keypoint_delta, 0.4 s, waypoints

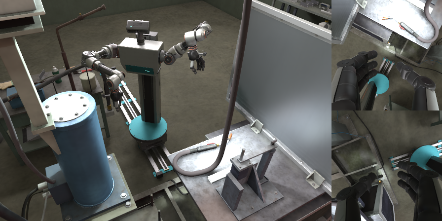R -364 1202 1448, 0 100 0, -19 -1 98, 45, tips 0 -32 145, 23 31 146, 0 31 146, -23 31 146. L 227 926 1528, 26 94 -20, -65 2 -76, 39, tips 0 29 145, 23 -28 147, 0 -27 146, -23 -28 147. Base. Camera 1528, 0 65 76, 100 0 0

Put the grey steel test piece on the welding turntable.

R501499501500500496499500505t500499500i500500500m500500500r500500500 L501500502496499496502499503t500500500i500500500m500500500r500500500 B408422549
